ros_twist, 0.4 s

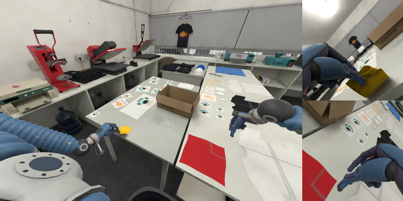R 619 -159 202, -9 9 -99, 99 9 -8, 17, tips 17 18 144, 15 67 142, 6 33 80, -9 31 70. L 387 507 75, 72 1 -70, -70 -1 -72, 0, tips 16 -29 145, 15 -44 144, 6 -36 74, -9 -35 58. Camera 76 45 649, 73 41 -54, 49 -87 -1

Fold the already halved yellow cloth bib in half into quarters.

right_twist: {linear: {x: 0.000, y: 0.000, z: 0.000}, angular: {x: 0.00, y: 0.00, z: 0.00}}
right_gripper: {position: 0.018}
right_thumb: {thumb_x: 0.000, thumb_y: 0.000, thumb_z: 0.000}
right_index: {index_x: 0.000, index_y: 0.000, index_z: 0.000}
right_middle: {middle_x: 0.000, middle_y: 0.000, middle_z: 0.000}
right_ring: {ring_x: 0.000, ring_y: 0.000, ring_z: 0.000}
left_twist: {linear: {x: 0.017, y: 0.005, z: 0.004}, angular: {x: -0.01, y: 0.20, z: 0.04}}
left_gripper: {position: 0.000}
left_thumb: {thumb_x: 0.000, thumb_y: 0.000, thumb_z: 0.000}
left_index: {index_x: 0.000, index_y: 0.000, index_z: 0.000}
left_middle: {middle_x: -0.002, middle_y: 0.000, middle_z: -0.003}
left_ring: {ring_x: 0.000, ring_y: 0.000, ring_z: 0.000}
